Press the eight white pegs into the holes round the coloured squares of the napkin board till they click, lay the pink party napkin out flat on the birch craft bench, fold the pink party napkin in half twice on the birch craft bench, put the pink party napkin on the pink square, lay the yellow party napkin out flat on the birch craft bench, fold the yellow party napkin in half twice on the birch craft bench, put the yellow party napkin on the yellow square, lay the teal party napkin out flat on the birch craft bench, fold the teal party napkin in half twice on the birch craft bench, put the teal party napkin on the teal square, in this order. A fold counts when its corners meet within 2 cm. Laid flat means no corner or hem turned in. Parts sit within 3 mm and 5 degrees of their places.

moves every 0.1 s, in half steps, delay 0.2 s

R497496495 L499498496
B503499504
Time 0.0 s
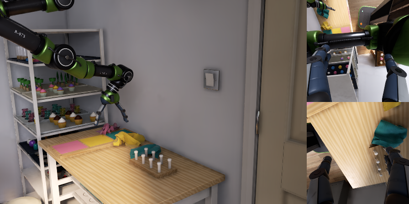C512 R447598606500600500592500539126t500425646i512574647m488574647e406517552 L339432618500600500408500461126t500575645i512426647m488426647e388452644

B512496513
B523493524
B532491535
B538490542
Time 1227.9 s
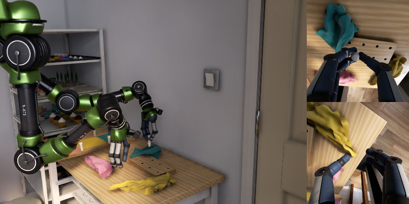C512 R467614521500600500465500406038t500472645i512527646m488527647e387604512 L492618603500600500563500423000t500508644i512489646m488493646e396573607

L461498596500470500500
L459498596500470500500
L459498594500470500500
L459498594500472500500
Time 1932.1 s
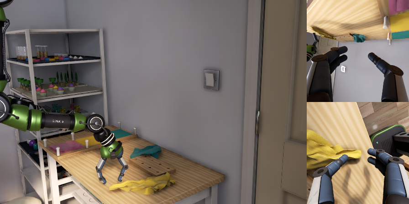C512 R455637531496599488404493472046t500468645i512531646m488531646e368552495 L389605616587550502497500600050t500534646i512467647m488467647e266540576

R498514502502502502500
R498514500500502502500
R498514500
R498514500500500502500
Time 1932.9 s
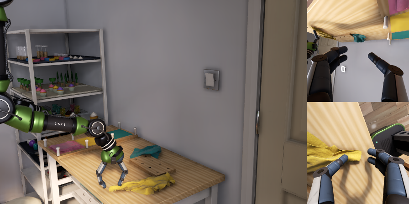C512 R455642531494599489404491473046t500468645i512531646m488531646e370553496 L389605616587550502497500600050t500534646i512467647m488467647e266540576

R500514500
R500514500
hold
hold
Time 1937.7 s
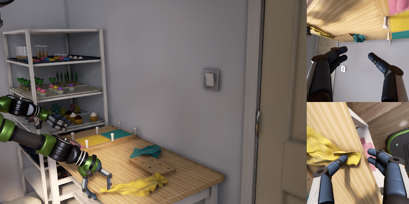C512 R444649527534594500410533470047t500467646i512531646m488531646e354548484 L389605616587550502497500600050t500534646i512467647m488467647e266540576

hold
Rt500501499
hold
hold
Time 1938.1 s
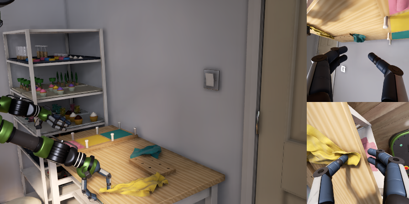C512 R444649527538592502412537470045t500468645i512531646m488531646e354548483 L389605616587550502497500600050t500534646i512467647m488467647e266540576

hold
R500502500
R500504500t500499501
R500504500
R500504500
hold
R500504500500500500500
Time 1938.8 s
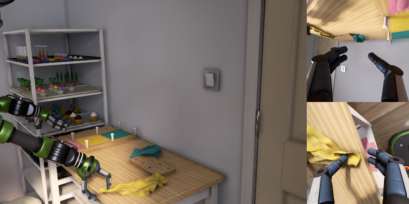C512 R444649528538592502412537470046t500468645i512531646m488531646e354548483 L389605616587550502497500600050t500534646i512467647m488467647e266540576

hold
Rt500501500
hold
Rt500505500i500497500m500496500
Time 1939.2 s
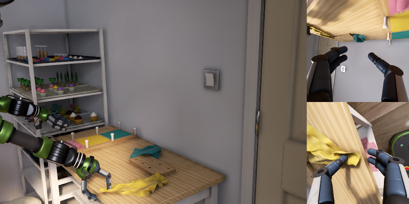C512 R444649528539592502412538470047t500467646i512531646m488531646e354548483 L389605616587550502497500600050t500534646i512467647m488467647e266540576

R498502500500500500500i500496500
R498502500500498498500t500505500m500496500
R495502497503498496500t500501500i500496501m500496501
R493502496503498495500t500499500i500496501m500501501
R492502498503500495500t500502499i500500501m500499500
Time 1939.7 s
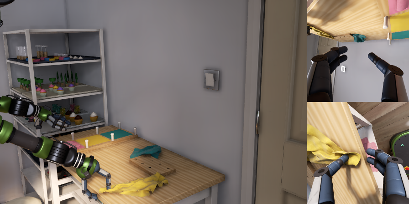C512 R444649528540592502413538470042t500469646i512528646m488528646e354548483 L389605616587550502497500600050t500534646i512467647m488467647e266540576

R494500499501500494500t500512497i500494498m500493498
Rt500524493i500486495m500483495
Rt500502501i500498500m500497500
Rt500503500i500497500m500495499
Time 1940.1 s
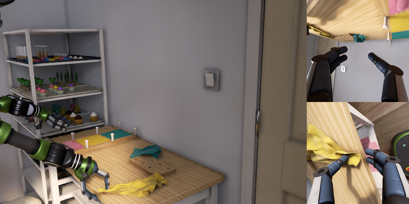C512 R443649527543590504414542470037t500471645i512525647m488526647e354548482 L389605616587550502497500600050t500534646i512467647m488467647e266540576

Rt500494503i500506503m500501501
Rt500496502i500504501m500502501
Rt500495502
hold
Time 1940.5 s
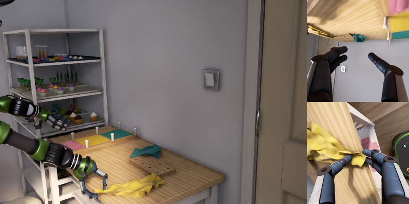C512 R443649527544590504415543470025t500478644i512520646m488522646e354548481 L389605616587550502497500600050t500534646i512467647m488467647e266540576

Rt500498501
hold
R500502500500500500500t500505500i500495500m500494500
R500502500500500498500t500507499
R498504498501500496500t500507499m500499499
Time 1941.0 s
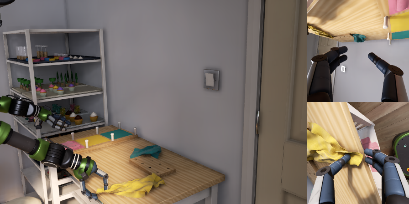C512 R443649527544590504415543470033t500473646i512523647m488524647e354548481 L389605616587550502497500600050t500534646i512467647m488467647e266540576

R496504497501500494500t500506498i500498499m500495498
R495504497502498492500t500508498i500497499m500493498
R495504497504498491500t500507498
R495502497504498491500
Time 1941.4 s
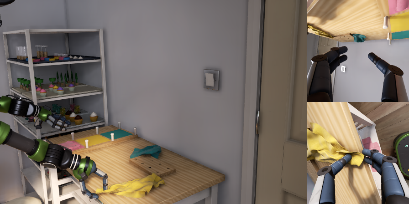C512 R443649527546589504416545470027t500477646i512519646m488523647e354548481 L389605616587550502497500600050t500534646i512467647m488467647e266540576

R495502497504500491500m500495499
R495502497502500492500t500504499i500499500
R495502497502500490500i500498500m500496499
R496504499502498492500t500503499
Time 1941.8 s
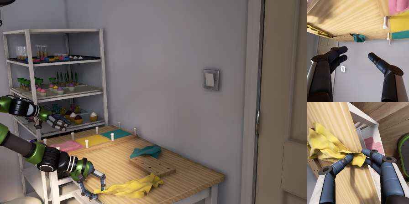C512 R442649527551586507419550470020t500481645i512516646m488519646e354547480 L389605616587550502497500600050t500534646i512467647m488467647e266540576

R496504499504500493500
R498502500t500503500m500498500
R498502500500500498500t500503500i500499500
hold
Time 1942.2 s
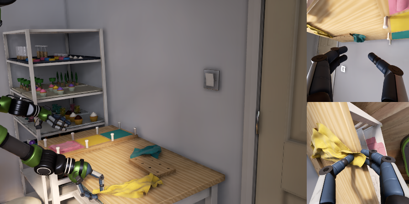C512 R441649526555583508422555471016t500482644i512515646m488516646e355547479 L389605616587550502497500600050t500534646i512467647m488467647e266540576

Rt500504499m500497499
Rt500499501i500503501m500502501
hold
hold
R500500500t500497501i500503500m500503500
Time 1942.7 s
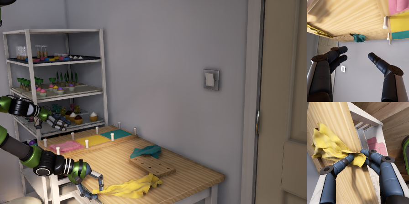C512 R441649526556582508422556471015t500483645i512514646m488515646e355547478 L389605616587550502497500600050t500534646i512467647m488467647e266540576

R500498500500500502500t500497501
R500494500t500497501i500502500
R500490500499500504500
R500488500t500500499
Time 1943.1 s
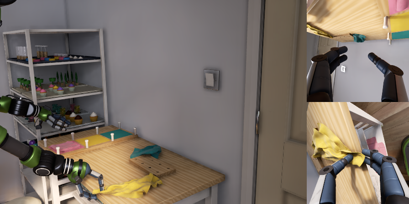C512 R441649526556583508422555471022t500480646i512518646m488519647e355547478 L389605616587550502497500600050t500534646i512467647m488467647e266540576

R500486500t500501499
R498488500
R498488500
R500490500
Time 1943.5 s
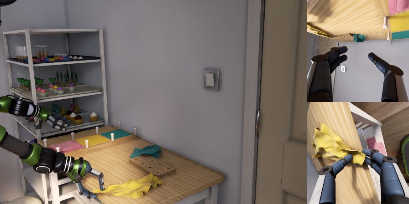C512 R441647526554584508421554471022t500479645i512519646m488519647e354547477 L389605616587550502497500600050t500534646i512467647m488467647e266540576

R500492500
hold
hold
hold
